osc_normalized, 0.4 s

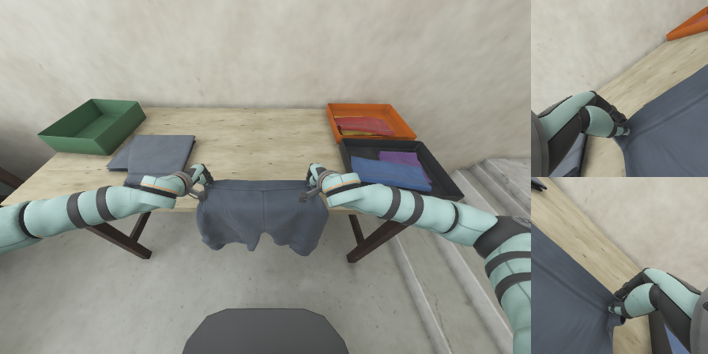R 529 -145 862, 26 7 -96, 97 -1 26, 0, tips 13 32 105, 17 42 105, 2 38 105. L 530 184 861, 26 -24 -94, -96 -3 -26, 0, tips 12 -33 106, 18 -43 106, 3 -43 106. Base. Head 0 40. Camera 168 0 1320, 64 0 -77, 0 -100 0

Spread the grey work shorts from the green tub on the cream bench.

[0.027, 0.003, -0.014, 0.000, 0.000, 0.000, 1.00, 0.000, 0.000, 0.000, 0.000, 0.000, 0.000, 0.000, 0.000, 0.000, 0.029, -0.001, -0.013, -0.001, 0.008, 0.000, 1.00, 0.000, 0.000, 0.000, 0.000, 0.000, 0.000, 0.000, 0.000, 0.000, 0.000, 0.000, 0.000, 0.000, 0.000]
